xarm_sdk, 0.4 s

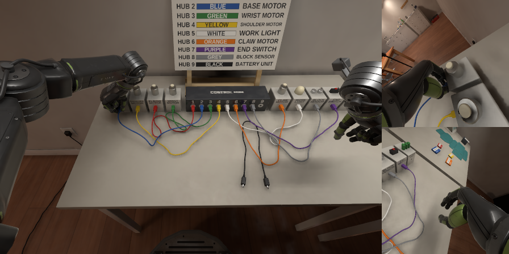R 382 -431 144, 3 0 -100, -1 -100 0, 22, tips 15 28 124, 24 66 125, 6 65 125, -10 40 66, -22 39 60. L 586 280 44, 1 1 -100, 10 -99 -1, 5, tips 12 -36 124, 23 -57 126, 4 -56 125, -10 -42 56, -22 -42 51. Base. Head 0 52. Camera 94 -1 551, 62 0 -79, 0 -100 0
right.set_servo_cartesian([381.9, -430.8, 144.1, -179.9, -1.9, -0.4])
right.set_gripper_position(195)
right.move_thumb(15.1, 28.4, 124.2)
right.move_index(23.7, 65.5, 125.4)
right.move_middle(6.4, 65.2, 124.9)
right.move_ring(-10.2, 39.9, 66.3)
right.move_little(-21.7, 38.7, 59.7)
left.set_servo_cartesian([586.0, 279.7, 44.3, -179.4, -0.8, 5.7])
left.set_gripper_position(47)
left.move_thumb(11.7, -36.0, 124.0)
left.move_index(22.5, -57.0, 125.8)
left.move_middle(3.6, -55.7, 125.2)
left.move_ring(-10.1, -42.0, 56.3)
left.move_little(-21.9, -41.6, 51.4)
base.move(0.0, 0.0, 0.0)
head.move(0.0, 51.9)

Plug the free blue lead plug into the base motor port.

right.set_servo_cartesian([384.2, -430.8, 143.2, -180.0, -1.8, -0.4])
right.set_gripper_position(197)
right.move_thumb(15.1, 28.2, 124.9)
right.move_index(23.7, 65.4, 125.0)
right.move_ring(-10.3, 40.1, 65.7)
right.move_little(-21.4, 38.7, 59.8)
left.set_servo_cartesian([582.7, 280.5, 44.0, -179.7, -2.2, 4.0])
left.set_gripper_position(0)
left.move_thumb(17.9, -64.1, 111.8)
left.move_index(20.5, -41.8, 119.7)
left.move_middle(5.0, -42.7, 118.3)
left.move_ring(-10.6, -41.5, 56.7)
left.move_little(-21.3, -40.8, 52.1)
base.move(0.2, 0.0, 0.0)
